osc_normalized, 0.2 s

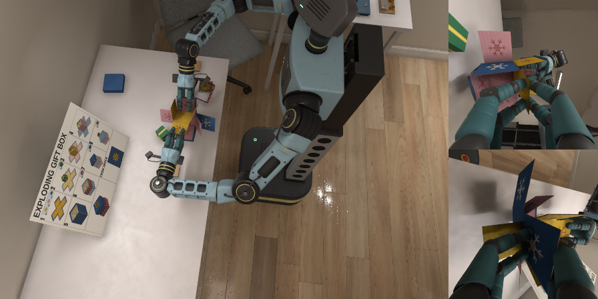R 473 78 945, -2 65 -76, -3 76 65, 0, tips 19 4 124, 19 14 132, -19 12 132, -19 2 126. L 481 203 959, -9 -99 -5, 0 -5 100, 0, tips 19 8 131, 19 -2 128, -19 0 127, -19 9 133. Base. Camera 270 706 2118, 2 -37 -93, -99 -12 2

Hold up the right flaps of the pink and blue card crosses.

[0.000, 0.000, 0.000, 0.000, 0.000, 0.000, 1.00, 0.000, 0.000, 0.000, 0.000, 0.000, 0.000, 0.000, 0.001, -0.006, 0.000, 0.000, 0.000, 0.000, 0.006, 0.004, 0.000, 0.000, 0.000, 0.99, 0.004, -0.001, -0.007, 0.000, -0.004, 0.007, 0.000, -0.004, 0.011, 0.000, -0.003, -0.007, 0.000, 0.000, 0.000]
